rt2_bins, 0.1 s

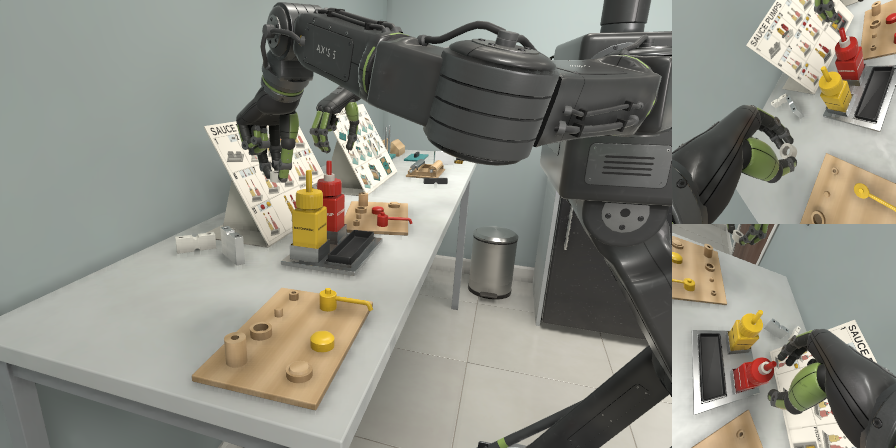R 524 -87 225, 0 0 -100, 69 72 0, 45, tips 15 17 124, 24 77 125, 6 77 125, -10 40 66, -21 39 59. L 526 236 228, 0 0 -100, -76 65 0, 17, tips 15 -30 124, 24 -61 125, 6 -62 125, -10 -43 56, -22 -41 51. Base. Camera 232 896 372, 27 -91 -31, -96 -29 0

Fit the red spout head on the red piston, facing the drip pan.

0 122 118 126 129 128 141 133 128 128 128 128 128 128 128 128 128 128 128 128 128 128 128 128 125 128 128 128 128 250 128 128 128 128 128 128 128 128 128 128 128 128 128 128 128 128 128 128
